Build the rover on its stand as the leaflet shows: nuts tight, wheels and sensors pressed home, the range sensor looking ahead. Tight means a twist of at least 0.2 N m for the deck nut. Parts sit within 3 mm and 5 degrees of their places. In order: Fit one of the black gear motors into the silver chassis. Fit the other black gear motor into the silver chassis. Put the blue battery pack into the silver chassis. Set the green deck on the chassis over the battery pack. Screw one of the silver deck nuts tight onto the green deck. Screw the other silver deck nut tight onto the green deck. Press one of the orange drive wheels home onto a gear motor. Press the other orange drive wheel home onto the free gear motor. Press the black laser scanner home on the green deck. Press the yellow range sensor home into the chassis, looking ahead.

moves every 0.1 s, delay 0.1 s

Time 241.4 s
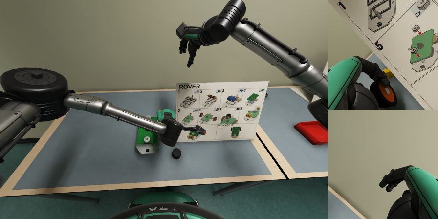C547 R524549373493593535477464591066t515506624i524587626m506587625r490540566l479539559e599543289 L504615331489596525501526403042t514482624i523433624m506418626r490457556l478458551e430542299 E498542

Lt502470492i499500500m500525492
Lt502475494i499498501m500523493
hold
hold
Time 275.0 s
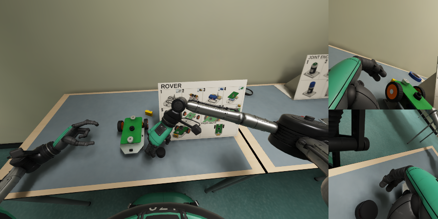C547 R496618302500600500422500438066t515506624i524587626m506587625r490540566l479539559e589566288 L420610315595526516509526404071t515496624i523411625m507410625r490460566l479461560e395584207 E498542

R504517504500501500500t500505500i500496500m500495500
R504523504i500496500m500495500
R503523502t500504500i500499500m500498500
R501520501t501513499i499494500m500494499r500500498l500501498e498504499
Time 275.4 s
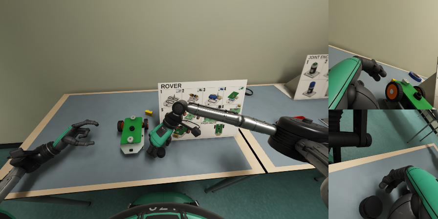C547 R498624304500600500421500438058t515510624i524584626m506583626r490540566l479539559e589568287 L420610315595525516509526404071t515496624i523411625m507410625r490460566l479461560e395584207 E498542

R500515500t500502500i500498500m500498500r499500500l500501500
R500508500t500497500m500501500r500500501l500500501
R500503499i500502500
hold
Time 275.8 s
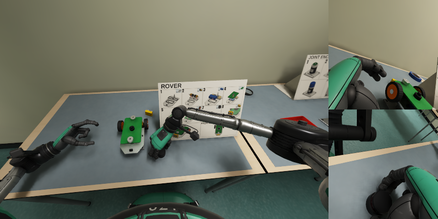C547 R498630304500600500421500438051t515515624i524581626m506580625r490540566l479539559e588569286 L420610315595525516509526404071t515496624i523411625m507410625r490460566l479461560e395584207 E498542

hold
R499500500t500503500i500497500m500497500
Rt500509500i500491500m500491500
R499500500t500513500i500488500m500488500
Rt500508500i500492500m500492500
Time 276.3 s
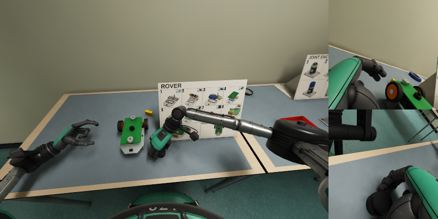C547 R498631304500600500421500438048t515515624i523578626m506578625r490540566l479539560e588569286 L420610315595526516509526404071t515496624i523411625m507410625r490460566l479461560e395584207 E498542

Rt500507499i500496499m500497499r500500499l500500499
Rr500500498l500500498
Rt501508498i500496499m500496499r500500497
R500498500
R500490500
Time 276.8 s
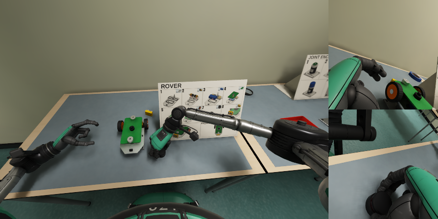C547 R498631304500600500421500438035t515522624i524572625m506572625r490540564l478539558e588569287 L420610315595526516509526404071t515496624i523411625m507410625r490460566l479461560e395584207 E498542

R499479501t500506499l501500499
R494465503503503502500t500507499i499496499
R487457507506506505500
R475452514509512510500t500509498i499495499m500495498r500500499l500501499
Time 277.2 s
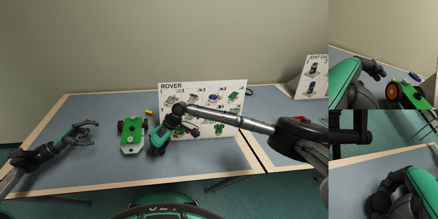C547 R497623304499600502420500439034t515522624i524571625m506571625r490540563l479539557e589567287 L420610315595525516509526404071t515496624i523411625m507410625r490460566l479461560e395584207 E498542

R464454520509518512500t501511498i499494499e498490507
R455458525505522511500e484491514
R450464528500523507500t501513497i499493499m500494498r500501499l500500499
R449474529494523500500
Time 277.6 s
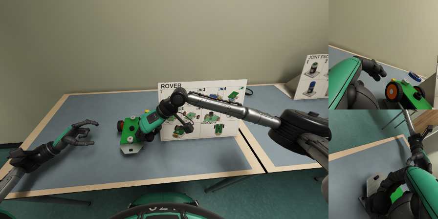C547 R483604312487598514409494459033t515523624i523571625m506571625r490540562l479540556e587563291 L420610315595526516509526404071t515496624i523411625m507410625r490460566l479461560e395584207 E498542

R453483528489521494500t501515497i499492499m500493498r500501499
R464492521488516491500t501516496i499492498m500492497
R475498514490511492500t501517496i499491498m500491498r500500499
R488500507495506495500t501518496l500500499
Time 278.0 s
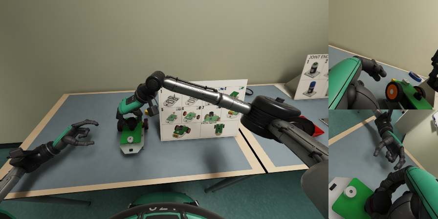C547 R465596323495600504401496487033t515523624i523570626m506571625r490541561l479540555e568558299 L420610315595525516509526404071t515496624i523411625m507410625r490460566l479461560e395584206 E498542

Rt501520495i499490498m500490497r499500498
R501500501500501500500t502521495l500501499
Rt502521494i499489497m500489496
R500500500t502522494r500501499l501501499
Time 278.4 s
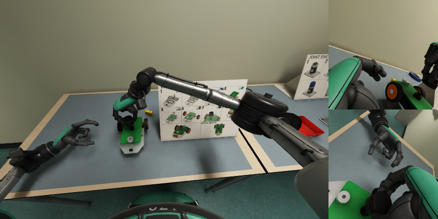C547 R461596325500600500400500493032t515523624i524570626m506571625r490541560l478540554e563557301 L420610315595526516509526404071t515496624i523411625m507410625r490460566l479461560e395584207 E498542

Rt502523493i498488497m499488495r500501498l501500499
Rt502525493m499487495l500500498
Rt503526492i498488497
R500500499t503527492i499487497m500486495r500501498l500501499
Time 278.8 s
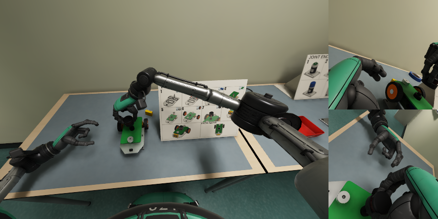C547 R462596325500600500400500493032t515524624i523570625m506571625r490542558l478541553e563557300 L420610315595525516509526404071t515496624i523411625m507410625r490460566l479461560e395584207 E498542

Rt503526492m500487495l500501499
hold
Rt502524493i498488497
Rt502523493i498489497m500488495
R500504501t502522494m500488496
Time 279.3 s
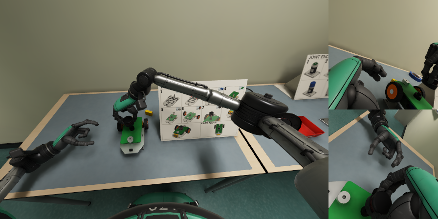C547 R461596324500600500400500493032t515524624i524570625m506571625r490543556l478542551e563557300 L420610315595525516509526404071t515496624i523411625m507410625r490460566l479461560e395584207 E498542

R501512503m500489496
R501518504i499490497
R500518502t502521494
R500512501
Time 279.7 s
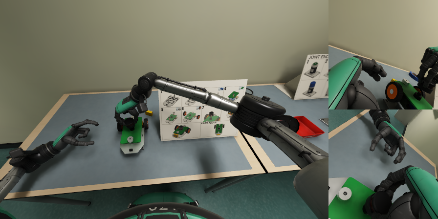C547 R462602326500600499400500493032t515524624i524570625m506571625r490543556l478542551e563559300 L420610315595526516509526404071t515496624i523411625m507410625r490460566l479461560e395584207 E498542

R500505500t502522494i498489498m500488496
Rt502524493i498488497
Rm500487495
hold
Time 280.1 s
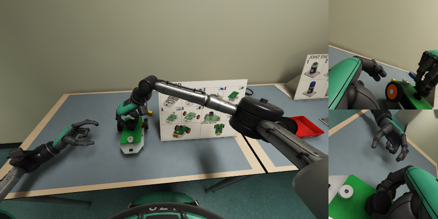C547 R462604326500600500400500493032t515524624i524570625m506571625r490543556l478542551e562561299 L420610315595525516509526404071t515496624i523411625m507410625r490460566l479461560e395584207 E498542

R500501499t502523493i499489497m500488495
R500503499501500500500
R500505499
R500505500
R501504500
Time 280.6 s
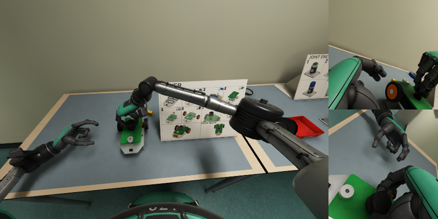C547 R461605325500600500400500493032t515524624i524570625m506571625r490543556l478542551e563561299 L420610315595525516509526404071t515496624i523411625m507410625r490460566l479461560e395584207 E498542

hold
hold
R500499500
hold
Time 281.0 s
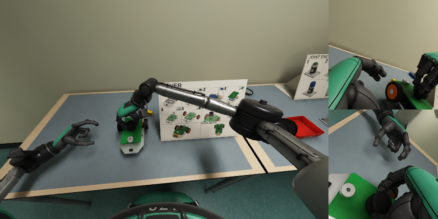C547 R462606325500600500400500493032t515524624i524570625m506571625r490543556l478542551e563562299 L420610315595525516509526404071t515496624i523411625m507410625r490460566l479461560e395584207 E498542

R500501500
R500506500
R500509500
R501511500500500499500t503524493i498488497m499487496
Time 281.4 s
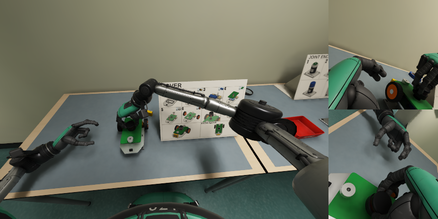C547 R461607326499600501400500493032t515523624i524569625m506571625r490543556l478542551e562562299 L420610315595526516509526404071t515496624i523411625m507410625r490460566l479461560e395584207 E498542

R501513500t503527492i498488497m499486496
Rt504528491i498487497m499486495e500501500
Rt503527492m500487496
Rt503526492i498488497m500488496
